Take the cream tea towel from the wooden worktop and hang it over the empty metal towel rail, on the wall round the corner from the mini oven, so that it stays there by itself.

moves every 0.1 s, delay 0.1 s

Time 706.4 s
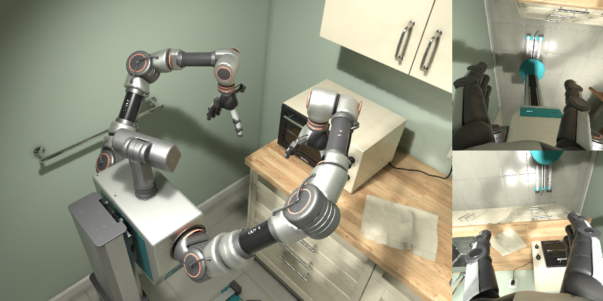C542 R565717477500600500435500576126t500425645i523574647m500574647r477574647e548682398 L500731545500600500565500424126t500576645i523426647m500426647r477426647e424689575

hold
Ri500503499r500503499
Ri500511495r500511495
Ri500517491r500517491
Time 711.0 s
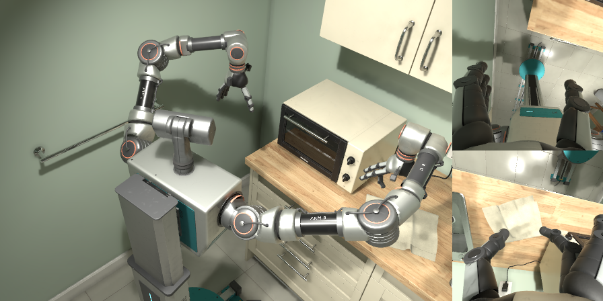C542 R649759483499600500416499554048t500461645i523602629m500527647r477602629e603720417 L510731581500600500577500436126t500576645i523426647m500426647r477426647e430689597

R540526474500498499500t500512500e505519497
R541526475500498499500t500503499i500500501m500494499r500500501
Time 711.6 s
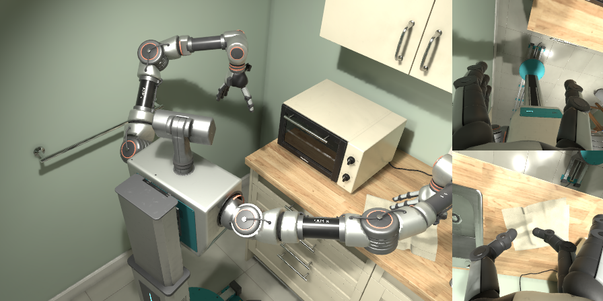C542 R675777465499600500413499550028t500474644i523602630m500519645r477602630e606729420 L510731581500600500577500436126t500576645i523426647m500426647r477426647e430689597

R533537484499498499500
R526544492m500507502
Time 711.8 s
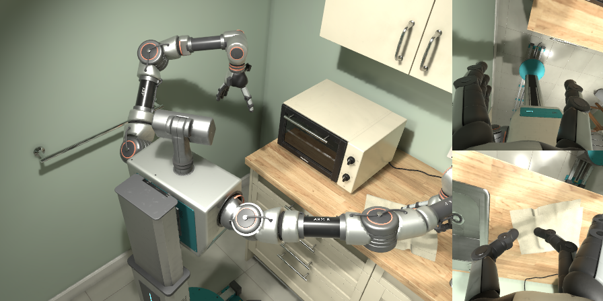C542 R682785461499600500413499549030t500474644i523602630m500522646r477602630e608733425 L510731581500600500577500436126t500576645i523426647m500426647r477426647e430689597

R519548499
R512546503
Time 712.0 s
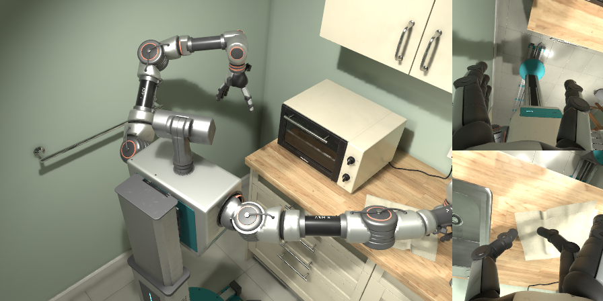C542 R686796460499600499413499548033t500474645i523602629m500525646r477602629e610738429 L510731581500600500577500436126t500576645i523426647m500426647r477426647e430689597

R507541505
R504534505
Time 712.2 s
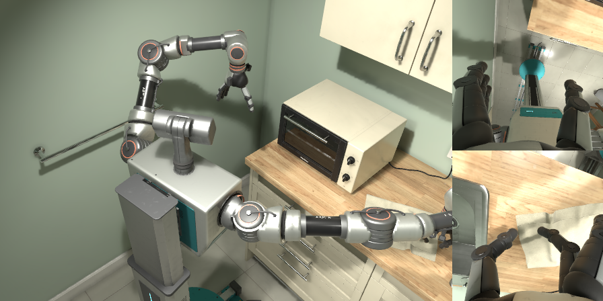C542 R688805461499600499413500548034t500473645i523602629m500525647r477602629e611742432 L510731581500600500577500436126t500576645i523426647m500426647r477426647e430689597

R502528504
R502522502
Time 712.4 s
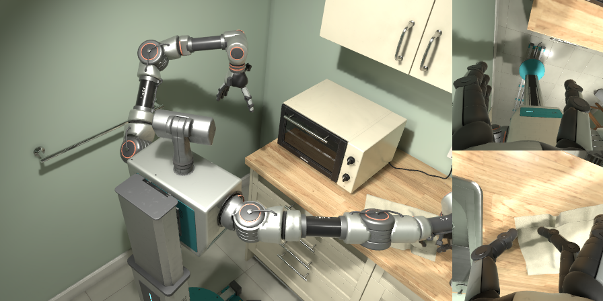C542 R688811462499600499413500549034t500473645i523602629m500525647r477602629e611746433 L510731581500600500577500436126t500576645i523426647m500426647r477426647e430689597

R501516501
R500509501
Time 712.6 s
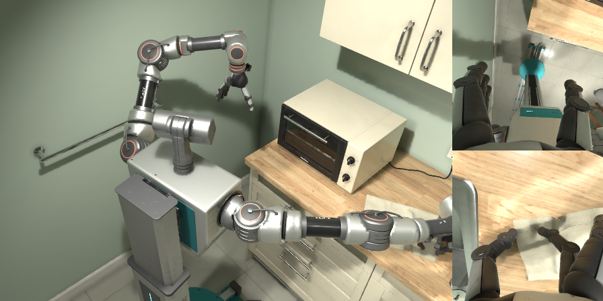C542 R689814462499600499413500548034t500473645i523602629m500525647r477602629e611747434 L510731581500600500577500436126t500576645i523426647m500426647r477426647e430689597

hold
hold
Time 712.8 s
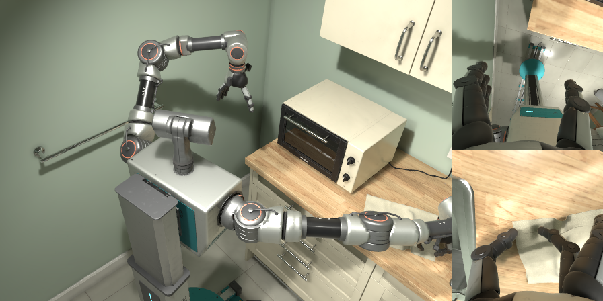C542 R689816462500600499413500548034t500473645i523602629m500525647r477602629e611748434 L510731581500600500577500436126t500576645i523426647m500426647r477426647e430689597

hold
R500501500
R499504502
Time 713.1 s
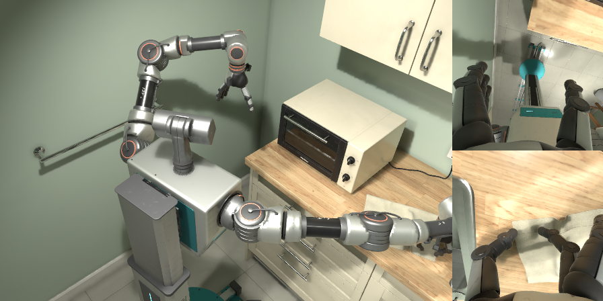C542 R689816462500600500413500548034t500473645i523602629m500525647r477602629e611748434 L510731581500600500577500436126t500576645i523426647m500426647r477426647e430689597

R499507504
R499510504
